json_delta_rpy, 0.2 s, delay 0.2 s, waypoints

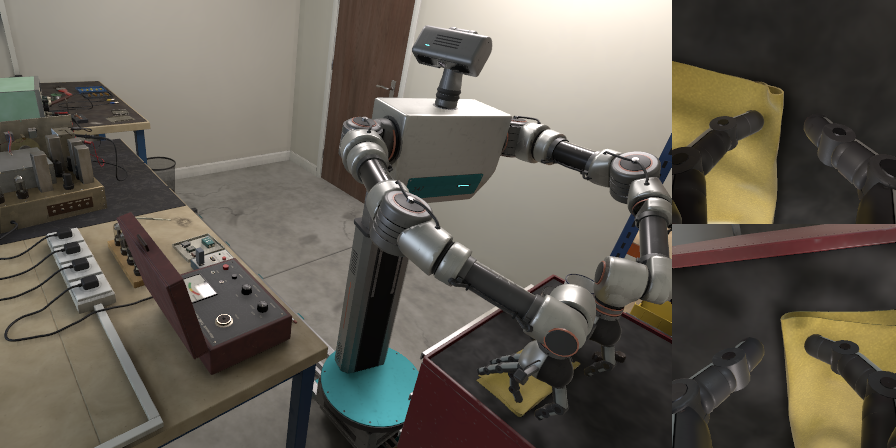R 694 -133 995, 3 1 -100, -97 -25 -4, 28, tips 0 -23 145, 23 103 129, 0 22 147, -23 102 129. L 645 65 995, 3 1 -100, 97 25 3, 28, tips 0 23 145, 23 -102 129, 0 -22 147, -23 -101 130. Base. Camera 1052 -792 1682, -78 39 -48, 39 92 11

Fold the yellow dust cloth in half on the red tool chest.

{"right": {"position": {"x": -13.1, "y": -5.3, "z": 50.0}, "rotation": {"roll": 0.0, "pitch": -0.2, "yaw": 0.0}, "grip": 0.50, "thumb": {"thumb_x": 0.0, "thumb_y": -19.6, "thumb_z": 0.1}, "middle": {"middle_x": 0.0, "middle_y": 19.2, "middle_z": 0.1}, "ring": {"ring_x": 0.0, "ring_y": 0.2, "ring_z": -0.1}}, "left": {"position": {"x": -22.3, "y": -1.4, "z": 50.0}, "grip": 0.50, "thumb": {"thumb_x": 0.0, "thumb_y": 20.0, "thumb_z": 0.1}, "index": {"index_x": 0.0, "index_y": -1.1, "index_z": -0.7}, "middle": {"middle_x": 0.0, "middle_y": -19.2, "middle_z": 0.1}, "ring": {"ring_x": 0.0, "ring_y": -0.1, "ring_z": 0.3}}}
